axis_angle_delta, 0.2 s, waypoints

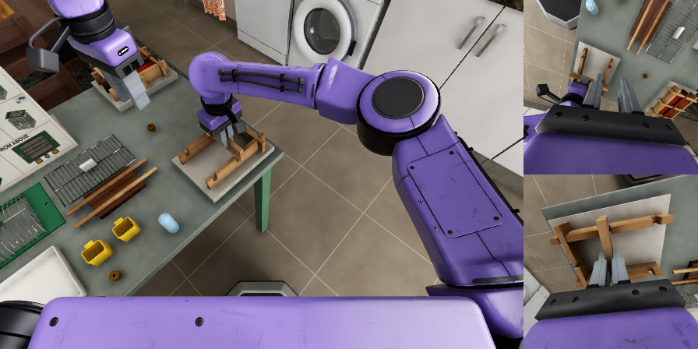R 527 98 106, 0 0 -100, -73 69 0, 11. L 470 240 309, 0 0 -100, 52 85 0, 30. Base. Head 0 60. Camera 117 0 633, 50 0 -87, 0 -100 0

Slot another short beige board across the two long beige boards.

right position: -0.1 0.0 -1.2; gripper: 0.0
left position: 0.0 0.0 0.0
base: 0.0 0.0 0.0
